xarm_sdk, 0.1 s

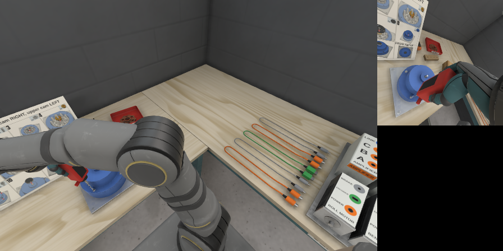R 433 192 229, -1 4 -100, 56 -83 -4, 36, tips 10 14 104, 20 61 105, 6 62 105. Base. Camera -1 105 670, 52 -47 -71, -67 -75 0
arm.set_servo_cartesian([432.6, 191.6, 229.3, -177.9, -0.8, 34.0])
arm.set_gripper_position(375)
arm.move_thumb(10.2, 13.7, 104.0)
arm.move_index(19.7, 61.1, 105.3)
arm.move_middle(6.1, 62.5, 105.3)
base.move(0.0, 0.0, 0.0)

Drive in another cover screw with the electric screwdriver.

arm.set_servo_cartesian([431.8, 191.8, 222.8, -177.6, -0.3, 34.0])
arm.set_gripper_position(220)
arm.move_thumb(15.1, 50.1, 91.3)
arm.move_index(18.3, 42.5, 99.5)
arm.move_middle(4.8, 43.5, 98.4)
base.move(0.0, -0.1, 0.0)
